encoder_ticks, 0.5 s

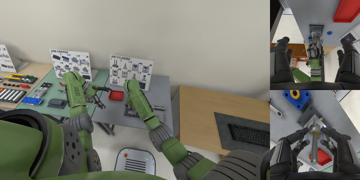R joints -37 6 41 59 130 134 31, 458 82 121, 0 0 -100, -71 70 0, 29, tips 19 -22 146, 18 22 146, -18 22 145, -18 -23 146. L joints 34 -12 79 32 142 165 -96, 449 281 201, 0 -65 -76, 100 0 0, 126, tips 18 74 147, 18 -74 147, -18 -74 147, -18 74 147. Torso joints 812. Base. Camera 106 13 829, 58 8 -81, 14 -99 0
1631,2113,2517,2723,3525,3578,2404,29,19,-22,146,18,22,146,-18,22,145,-18,-23,146,2430,1912,2950,2410,3665,3926,950,126,18,74,147,18,-74,147,-18,-74,147,-18,74,147,812,0,0,2048

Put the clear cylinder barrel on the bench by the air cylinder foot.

1632,2111,2527,2721,3515,3592,2394,14,19,-5,139,18,-4,135,-18,-3,136,-18,4,135,2430,1912,2950,2410,3665,3926,950,126,18,74,147,18,-74,147,-18,-74,147,-18,74,147,812,0,0,2048
